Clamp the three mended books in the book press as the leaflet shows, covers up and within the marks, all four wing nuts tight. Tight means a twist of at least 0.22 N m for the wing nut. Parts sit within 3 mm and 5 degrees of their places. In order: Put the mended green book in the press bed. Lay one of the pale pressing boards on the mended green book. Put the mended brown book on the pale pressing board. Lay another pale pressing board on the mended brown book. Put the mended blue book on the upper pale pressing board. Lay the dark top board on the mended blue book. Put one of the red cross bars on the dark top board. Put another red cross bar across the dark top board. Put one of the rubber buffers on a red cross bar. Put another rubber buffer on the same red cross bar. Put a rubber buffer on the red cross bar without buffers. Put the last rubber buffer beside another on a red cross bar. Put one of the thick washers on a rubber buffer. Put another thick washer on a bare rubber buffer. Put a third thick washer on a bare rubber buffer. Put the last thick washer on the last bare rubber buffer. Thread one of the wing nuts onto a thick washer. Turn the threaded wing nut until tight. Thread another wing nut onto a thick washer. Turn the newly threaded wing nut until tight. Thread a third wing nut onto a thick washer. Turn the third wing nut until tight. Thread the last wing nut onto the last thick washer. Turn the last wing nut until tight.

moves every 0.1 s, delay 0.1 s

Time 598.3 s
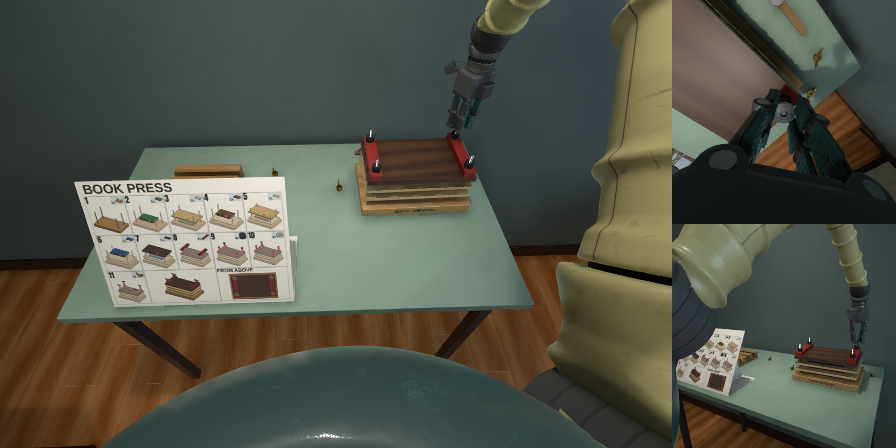C552 R585632445500600500587500549022e573496354 E486552

R500506500
R500505499
R499504499
R499504500
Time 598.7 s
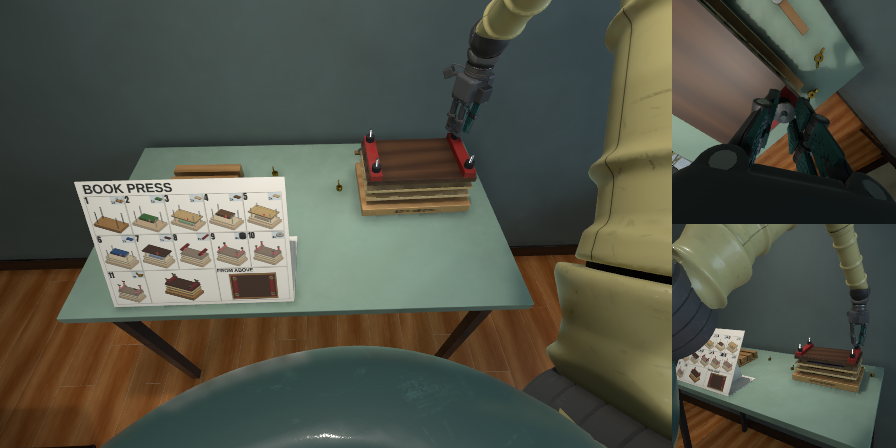C552 R585635445500600500587500549022e573498355 E486552

R499503500
hold
hold
hold
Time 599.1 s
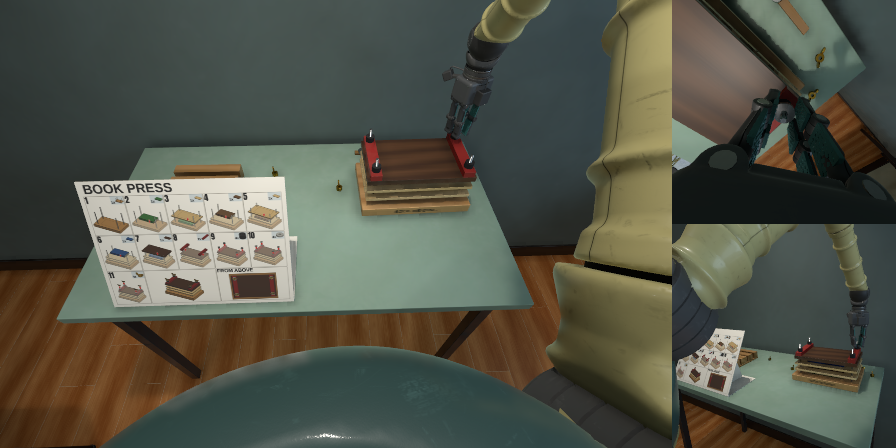C552 R585636445500600500587500549022e573499356 E486552

hold
R500499500500500499521
hold
R499499500500500500500
hold
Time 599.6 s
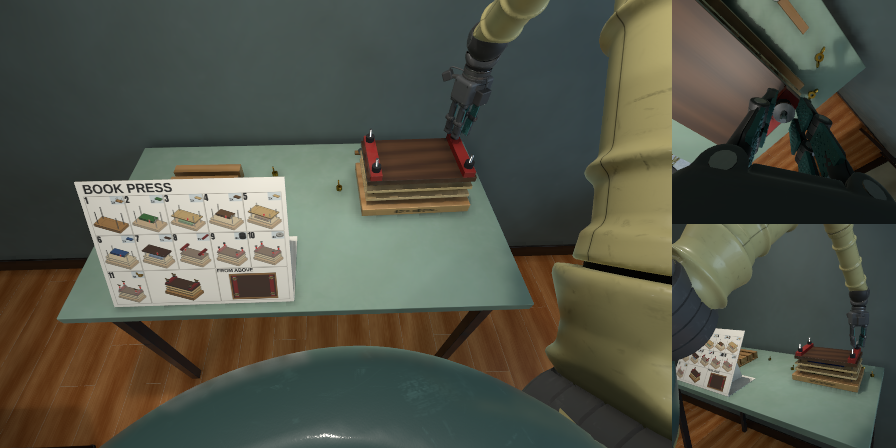C552 R585636446501600500587499549037e573499356 E486552

hold
hold
hold
hold
R500488499
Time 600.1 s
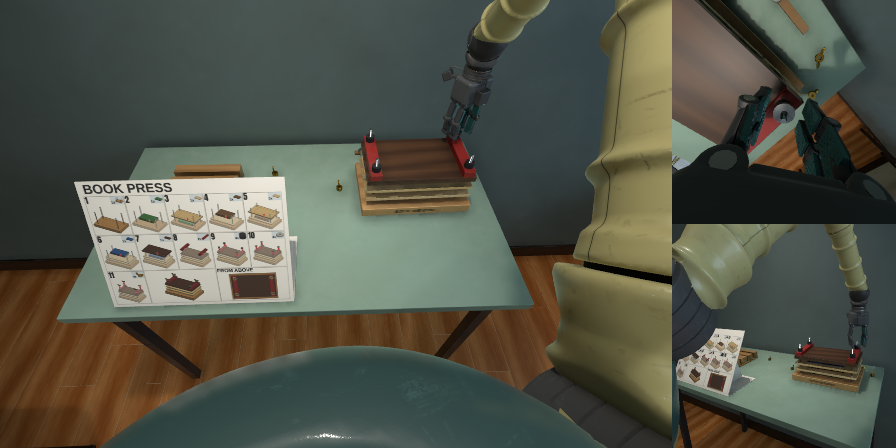C552 R585636446500600500587500549044e573499356 E486552

R498476500
R490470506
R483472512500499500500
R480483515500494500500
